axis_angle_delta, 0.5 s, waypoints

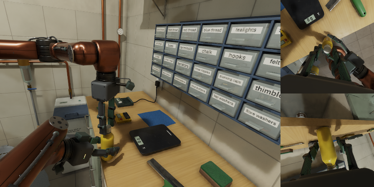R 621 -73 57, 76 42 -50, -48 88 0, 74. L 619 -77 159, 0 0 -100, -68 -74 0, 46. Camera 522 -536 484, 41 83 -38, 91 -41 8

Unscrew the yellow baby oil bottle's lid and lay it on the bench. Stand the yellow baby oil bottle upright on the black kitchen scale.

right position: -0.1 -0.1 0.0; gripper: 2.7
left position: 0.0 -0.1 0.1; rotation: 0.03 0.08 -1.00 0.5; gripper: 0.0
